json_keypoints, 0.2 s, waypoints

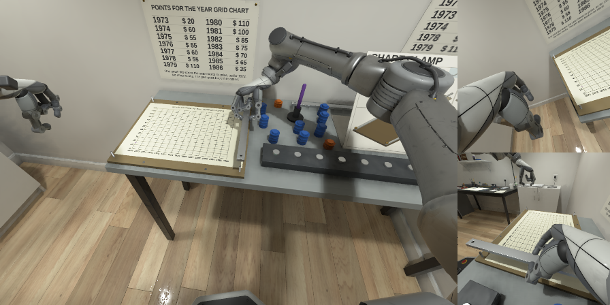R 661 -130 855, -54 14 -83, 25 97 0, 6, tips 17 36 122, 19 68 124, 7 48 68, -11 47 60. L 600 403 943, 0 0 -100, -100 0 0, 21, tips 15 -25 122, 17 -77 124, 6 -47 80, -11 -44 71. Base. Camera 135 -8 1277, 67 -8 -74, -12 -99 0
{"right": {"points": [725.5, -146.8, 954.6, 657.8, -142.8, 854.8, 664.4, -117.4, 854.8], "thumb": [17.3, 35.7, 121.8], "index": [18.6, 68.1, 123.8], "middle": [6.7, 48.3, 68.0], "ring": [-11.1, 46.5, 60.2]}, "left": {"points": [600.4, 403.2, 1063.1, 579.6, 403.1, 943.2, 620.5, 403.0, 943.1], "thumb": [15.4, -24.6, 122.0], "index": [17.0, -76.6, 123.7], "middle": [6.5, -46.8, 80.3], "ring": [-10.5, -43.7, 71.3]}, "base": [0.0, 0.0, 0.000]}

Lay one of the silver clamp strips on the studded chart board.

{"right": {"points": [725.9, -146.0, 940.0, 658.4, -138.8, 840.6, 663.4, -119.5, 840.5], "thumb": [24.3, 52.7, 114.8], "index": [21.0, 52.9, 117.5], "middle": [6.8, 48.3, 68.0], "ring": [-11.1, 45.4, 61.2]}, "left": {"points": [599.6, 403.0, 1062.9, 579.6, 403.5, 942.8, 620.7, 403.3, 943.0], "thumb": [15.7, -24.8, 121.9], "index": [16.8, -76.7, 123.7], "middle": [7.2, -46.9, 80.6], "ring": [-10.6, -42.8, 71.4]}, "base": [-0.2, 0.8, 0.000]}
